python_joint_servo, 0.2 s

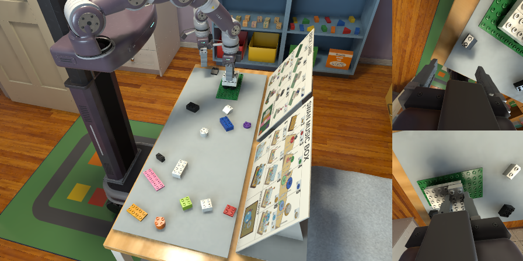R joints -43 75 14 50 -1 41 42, 440 161 85, 1 -1 -100, 2 -100 1, 31. L joints 20 34 55 99 0 -8 -1, 288 274 86, -1 0 -100, 34 -94 0, 94. Torso joints 817. Base. Camera 657 -958 873, -24 67 -70, 96 27 -6
right.servo_j([-0.749, 1.314, 0.243, 0.877, -0.017, 0.708, 0.738])
right.gripper.move(0.031)
left.servo_j([0.353, 0.601, 0.961, 1.727, 0.006, -0.138, -0.014])
left.gripper.move(0.094)
torso.move(0.817)
base.move(0.000, 0.000, 0.000)

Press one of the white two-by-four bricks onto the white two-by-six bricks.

right.servo_j([-0.751, 1.318, 0.243, 0.875, -0.017, 0.705, 0.740])
right.gripper.move(0.000)
